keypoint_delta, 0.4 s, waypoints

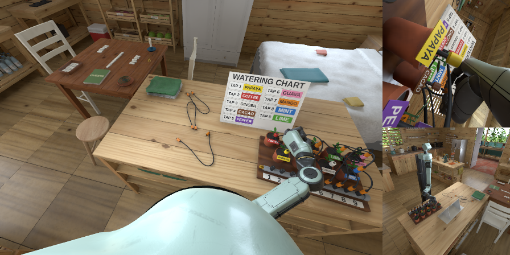R 532 607 427, 77 19 61, -61 -7 79, 1, tips 21 40 129, 26 67 131, 8 54 76, -13 52 67. Base. Camera 1575, 0 79 61, 100 0 0

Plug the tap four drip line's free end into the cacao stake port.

R502502500497501504503501497t503513495i501489495m500499501r500500500 B500500500
